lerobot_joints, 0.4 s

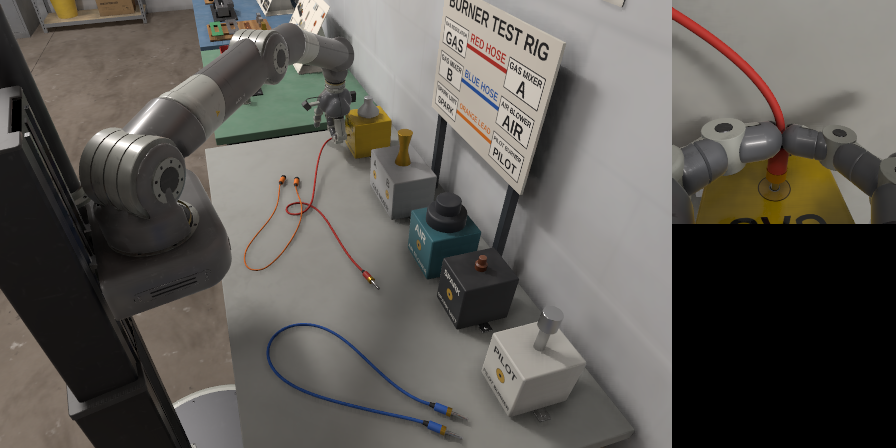R joints -41 78 -4 36 -10 70 -65, 658 522 60, 4 13 -99, 15 98 14, 0, tips 0 -14 159, 30 95 176, 0 9 161, -30 95 176. Torso joints 880. Base. Camera 59 -673 804, 34 69 -64, 89 -46 -2
{"j1.pos": -40.7, "j2.pos": 78.1, "j3.pos": -4.1, "j4.pos": 35.9, "j5.pos": -9.5, "j6.pos": 70.2, "j7.pos": -64.9, "grip.pos": 0, "thumb_x.pos": 0.0, "thumb_y.pos": -13.8, "thumb_z.pos": 159.2, "index_x.pos": 30.3, "index_y.pos": 94.9, "index_z.pos": 176.4, "middle_x.pos": 0.0, "middle_y.pos": 8.7, "middle_z.pos": 161.4, "ring_x.pos": -30.3, "ring_y.pos": 95.1, "ring_z.pos": 176.4, "t1.pos": 879.6, "forward.pos": 0.0, "left.pos": 0.0, "turn_left.pos": 0.0}

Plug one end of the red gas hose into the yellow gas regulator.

{"j1.pos": -39.6, "j2.pos": 81.6, "j3.pos": -4.7, "j4.pos": 28.7, "j5.pos": -10.8, "j6.pos": 74.2, "j7.pos": -66.9, "grip.pos": 0, "thumb_x.pos": 0.0, "thumb_y.pos": 6.3, "thumb_z.pos": 145.0, "index_x.pos": 30.3, "index_y.pos": 94.5, "index_z.pos": 176.6, "middle_x.pos": 0.0, "middle_y.pos": -22.0, "middle_z.pos": 137.3, "ring_x.pos": -30.3, "ring_y.pos": 94.1, "ring_z.pos": 176.4, "t1.pos": 879.6, "forward.pos": -0.2, "left.pos": 0.0, "turn_left.pos": 0.0}
